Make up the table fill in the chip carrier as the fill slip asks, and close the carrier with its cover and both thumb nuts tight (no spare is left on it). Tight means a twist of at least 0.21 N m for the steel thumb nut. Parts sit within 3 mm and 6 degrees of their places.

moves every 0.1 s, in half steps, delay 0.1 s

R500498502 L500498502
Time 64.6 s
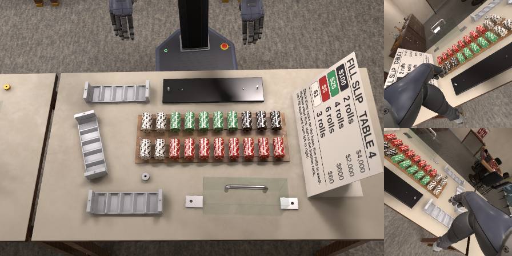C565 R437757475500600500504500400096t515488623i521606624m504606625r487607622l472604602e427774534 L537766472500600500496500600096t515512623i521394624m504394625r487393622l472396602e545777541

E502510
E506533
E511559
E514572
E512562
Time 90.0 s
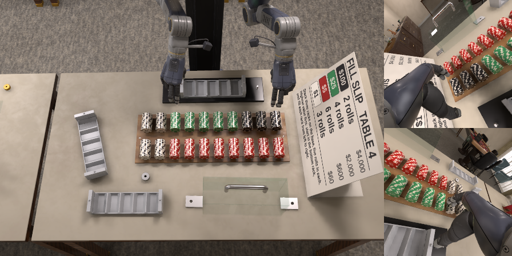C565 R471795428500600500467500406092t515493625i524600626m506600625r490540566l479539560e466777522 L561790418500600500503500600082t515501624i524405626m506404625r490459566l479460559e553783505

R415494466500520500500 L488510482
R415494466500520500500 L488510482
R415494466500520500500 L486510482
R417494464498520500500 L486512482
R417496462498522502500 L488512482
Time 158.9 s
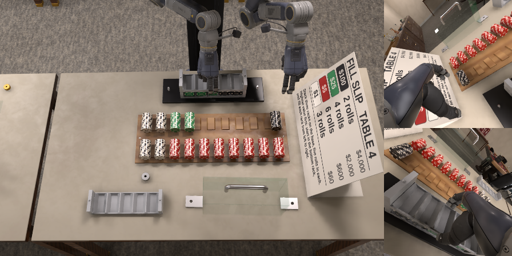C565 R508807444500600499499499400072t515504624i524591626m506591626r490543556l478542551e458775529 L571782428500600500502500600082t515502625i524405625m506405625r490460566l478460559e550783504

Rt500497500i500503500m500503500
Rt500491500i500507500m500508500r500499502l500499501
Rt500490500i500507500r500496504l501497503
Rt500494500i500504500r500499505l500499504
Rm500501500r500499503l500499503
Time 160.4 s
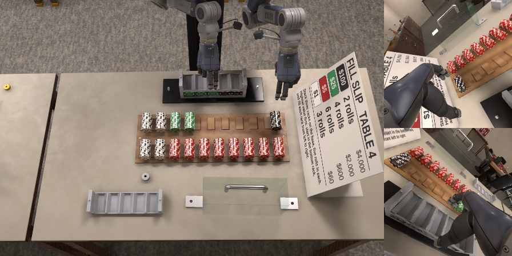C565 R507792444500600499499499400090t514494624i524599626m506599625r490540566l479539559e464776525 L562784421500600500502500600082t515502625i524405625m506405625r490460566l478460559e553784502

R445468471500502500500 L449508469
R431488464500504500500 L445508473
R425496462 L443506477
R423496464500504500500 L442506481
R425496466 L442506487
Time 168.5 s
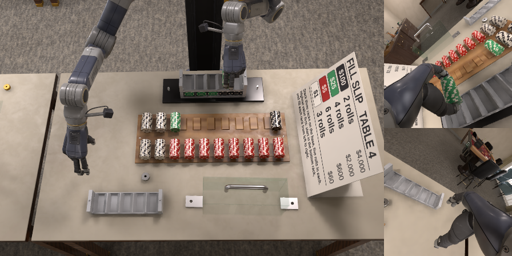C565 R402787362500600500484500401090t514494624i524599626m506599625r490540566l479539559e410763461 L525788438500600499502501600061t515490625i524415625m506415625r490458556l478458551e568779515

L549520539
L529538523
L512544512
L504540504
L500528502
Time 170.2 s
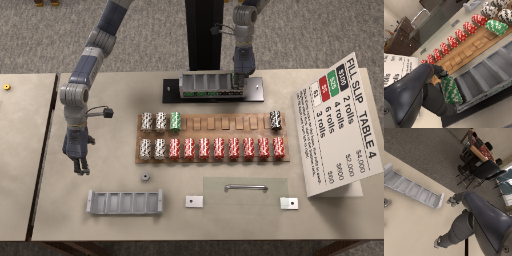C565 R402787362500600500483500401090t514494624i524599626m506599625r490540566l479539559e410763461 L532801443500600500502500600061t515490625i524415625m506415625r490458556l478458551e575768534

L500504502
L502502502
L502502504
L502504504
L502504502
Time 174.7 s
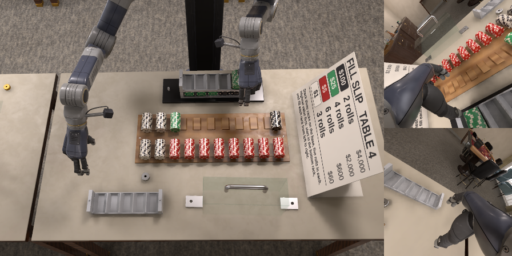C565 R402787362500600500483500401090t514494624i524599626m506599625r490540566l479539559e410763461 L535792419500600500502500600082t515502625i524405625m506405625r490459566l478461559e559783504

L512506424
L510506424
L508506424
L510506424
L510506424500500502500
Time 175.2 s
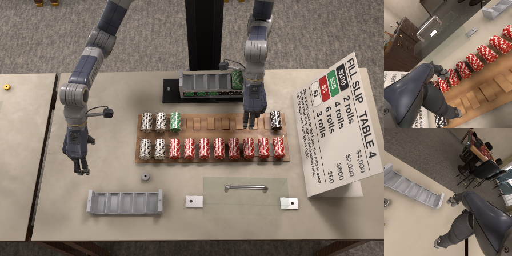C565 R402787362500600500483500401090t514494624i524599626m506599625r490540566l479539559e410763461 L537795397500600500502500600082t515502625i524405625m506405625r490459566l478461559e554784485

L510510426
L510518432
L507542454
L505562476
L504566494
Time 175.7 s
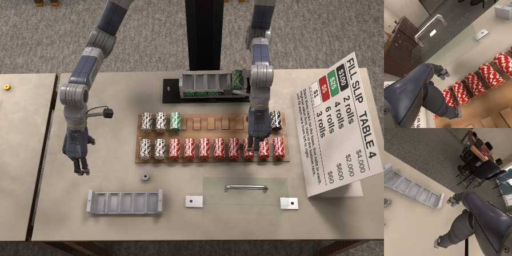C565 R402787362500600500483500401090t514494624i524599626m506599625r490540566l479539559e410764461 L539802379500600501502499600082t515502625i524405625m506405625r490459566l478461559e552783475

L504558502
L502548504
L500538504
L500524502
L502514502
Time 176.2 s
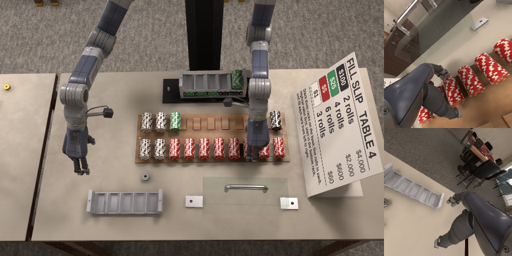C565 R402787362500600500483500401090t514494624i524599626m506599625r490540566l479539559e410763461 L539816379500600501502499600082t515502625i524405625m506405625r490459566l478461559e553784480

L502506502
hold
hold
hold
Lt500496500i500505500m500505500
hold
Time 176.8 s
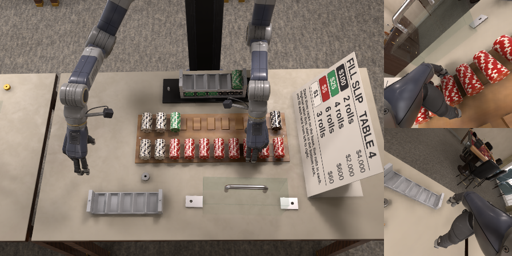C565 R402787362500600500483500401090t514494624i524599626m506599625r490540566l479539559e410763461 L539817379500600500502500600081t515501625i524406625m506405625r490459566l478461559e553784480

Lt500496500i500505500m500505500
Lt500496500i500505500m500505500
Lt500496500i500505500m500505500
Li500505500m500505500
Lt500496500i500499500m500505500
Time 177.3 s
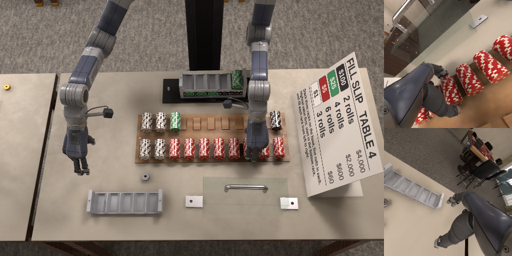C565 R402787362500600500483500401090t514494624i524599626m506599625r490540566l479539559e410763461 L539817379500600500502500600066t515495625i524414625m506413625r490459566l478461559e553784480

Lt500496500m500505500
Lm500500499
Lt500497500i499504500m500502499
Lt500488500i499509500m500507499r500500497l501500498
Lt501479498i499512499m500512498
Lt501477497i499511499m500512498r500500497l501500497
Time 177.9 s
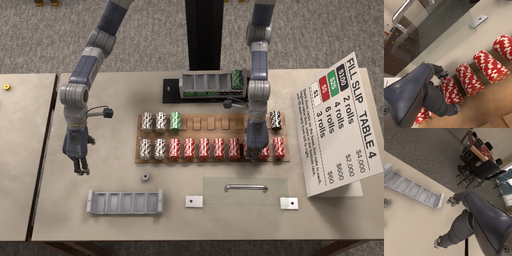C565 R402787362500600500483500401090t514494624i524599626m506599625r490540566l479539559e410763461 L539817379500600500502500600061t515492625i523416625m506416625r490459564l479461558e553784480

Lt501476497i499512499m500513498r500500497
Ll500500498
Lm500514498r500500497l500500498
Lr500500497l500499498
L502494502
L500486502r500499497l500499498
L500472502
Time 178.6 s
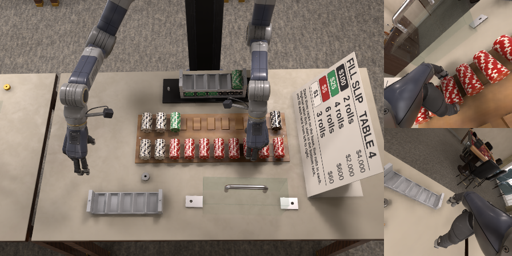C565 R402787362500600500483500401090t514494624i524599626m506599625r490540566l479539559e410763461 L539817379500600500502500600061t515492625i523416625m506416625r490459559l479460554e553784480

L500460502
L500448502r500499498l500499498
L500436502
L502426504
L502420506
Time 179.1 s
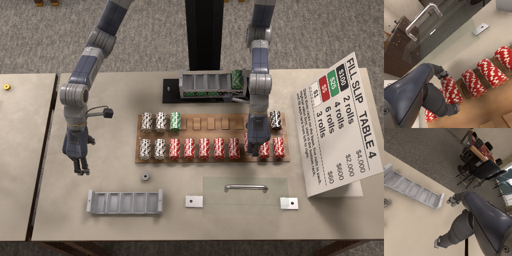C565 R402787362500600500483500401090t514494624i524599626m506599625r490540566l479539559e410763461 L539804379500600500502500600061t515492625i523416625m506416625r490458556l478458551e552783475

L496424520
L489440546498500498500
L482462568
L476482579
L476494583
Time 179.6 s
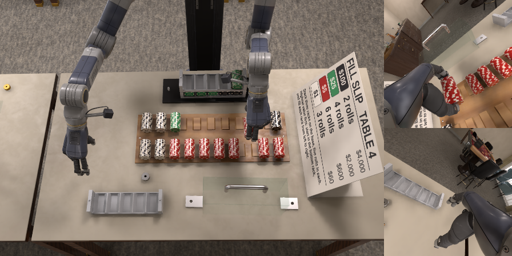C565 R402787362500600500484500401090t514494624i524599626m506599625r490540566l479539559e410764461 L536788390501600499502501600061t515492625i523416625m506416625r490458556l478458551e552783479

L476500585502500502500
L478500583
L478500585
L478498585
L476498585
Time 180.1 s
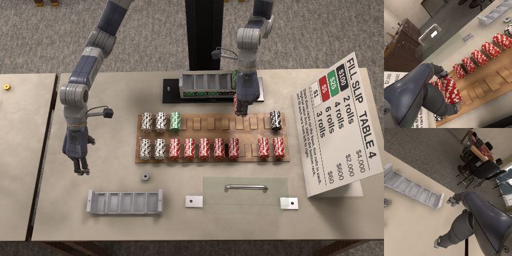C565 R402787362500600500484500401090t514494624i524599626m506599625r490540566l479539559e410763461 L529788413500600499501501600061t515492625i523416625m507416625r490458556l478458551e558784497

L476498585
L476498583
L478500583
L478504583
L482518568
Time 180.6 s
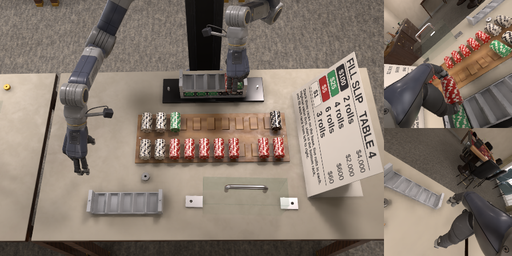C565 R402787362500600500483500401090t514494624i524599626m506599625r490540566l479539559e410763461 L523788435500600499501501600061t515492625i523416625m507416625r490458556l478458551e568780512

L489538544
L497548522
L498542508
L500530502
L500520500
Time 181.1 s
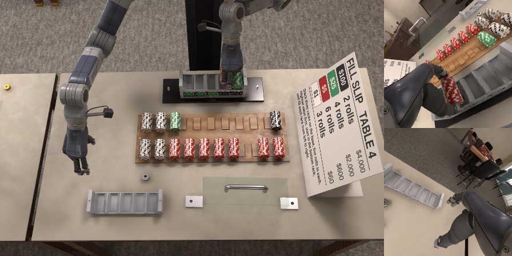C565 R402787362500600500484500401090t514494624i524599626m506599625r490540566l479539559e410763461 L520798443500600500501500600060t515492625i523416625m507416625r490458556l478458551e575775520

L502510502
hold
hold
hold
L500500502
L500502502
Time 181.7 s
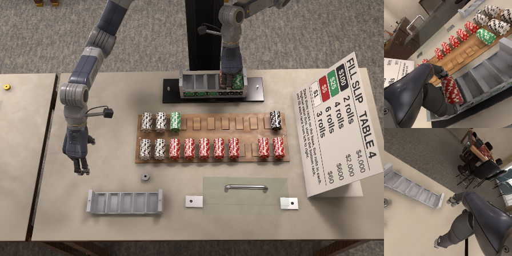C565 R402787362500600500483500401090t514494624i524599626m506599625r490540566l479539559e410763461 L520800443500600500501500600060t515492625i523416625m507416625r490458556l478458551e576775521

L502502502
L502504502
L502504502
L502504502
L502502502
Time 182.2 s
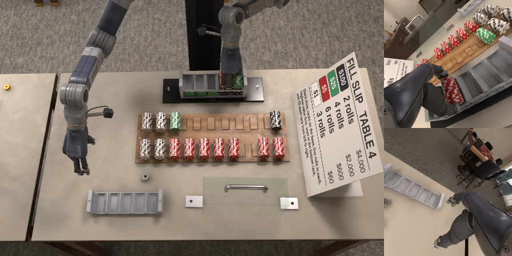C565 R402787362500600500483500401090t514494624i524599626m506599625r490540566l479539559e410763461 L520802443500600500502500600060t515492625i523416625m507416625r490458556l478458551e576774522

L502502502
L502504502
Le504502494
L500502502i500511499m499513497r499499500
L500504502
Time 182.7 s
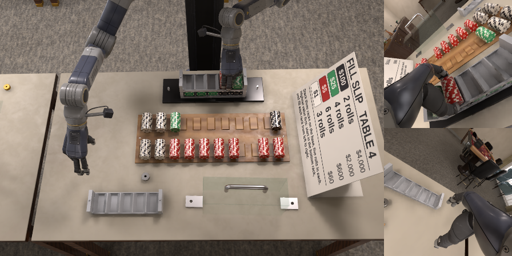C565 R402787362500600500483500401090t514494624i524599626m506599625r490540566l479539559e410764461 L520803443500600500501500600060t515492625i523416625m507416625r490458556l478458551e577775522

L502504502
L502504502
hold
L502498502
hold
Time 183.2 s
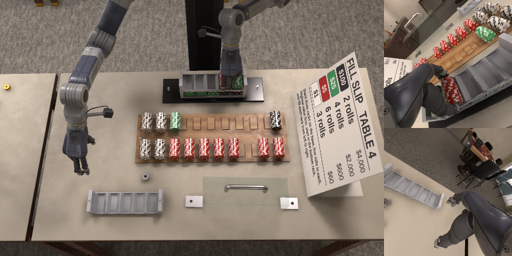C565 R402787362500600500483500401090t514494624i524599626m506599625r490540566l479539559e410763461 L520804443500600500501500600060t515492625i524416625m506416625r489457556l478458551e577774522

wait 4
L500500502t500479498i500509500m499511499
Lt500491500i500504500m500505500
Lt500501500i500499500m500499500
Lt500502500i500498500m500498500
Lt500503500i500497500m500497500
Lt500504500i500496500m500496500
Lt500509500i500491500m500491500r500501502l500501503
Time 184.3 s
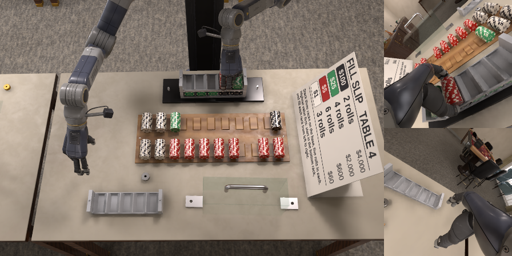C565 R402787362500600500483500401090t514494624i524599626m506599625r490540566l479539559e410763460 L520804443500600500502500600068t515495625i524413625m506413626r489457556l478458551e577774522

Lt500506500r500502506
Lr500501505l501502506
hold
Lr500500502l500500503
Lr500500502l500500502
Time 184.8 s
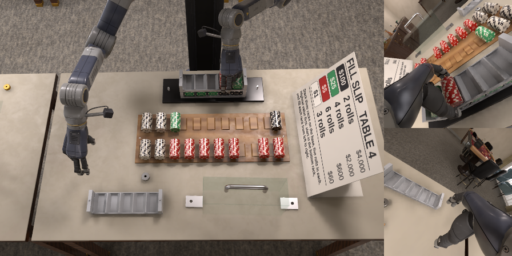C565 R402787362500600500483500401090t514494624i524599626m506599625r490540566l479539559e410763460 L520804443500600500502500600082t515502625i524405625m506405626r490459563l478460557e577774522

Ll500500502
Lr500500502
hold
Lr500500502
L502494502r500501501l501501501
L502484504
L502472504r500501501
L502464502
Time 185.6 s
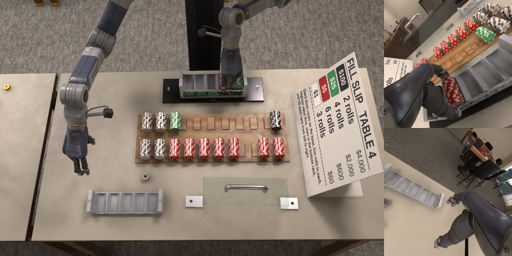C565 R402787362500600500483500401090t514494624i524599626m506599625r490540566l479539559e410763460 L520801444500600500501500600082t515502625i524405625m506405626r490460566l479461560e576775521

L502454494
L502448486
L503464462
L506486438
L510500424
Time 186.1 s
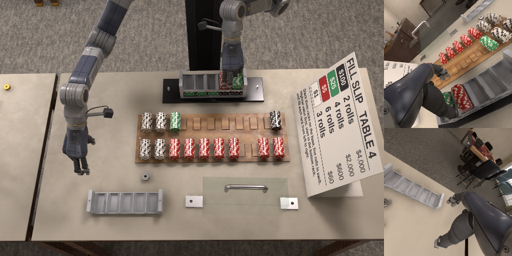C565 R402787362500600500483500401090t514494624i524599626m506599625r490540566l479539559e410763460 L521791437500600500502500600082t515502625i524405625m506405626r490460566l479461560e567781510

L510504422
L508506424
L508506426
L510506424
L510506424
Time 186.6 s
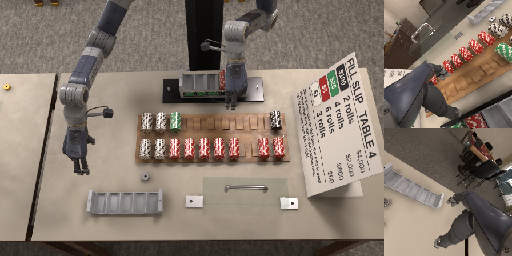C565 R402787362500600500483500401090t514494624i524599626m506599625r490540566l479539559e410764461 L523793415500600500502500600082t515502625i524405625m506405626r490460566l479461560e558784495

L508504424
L508504424
L508506424
L508506426
L508510428
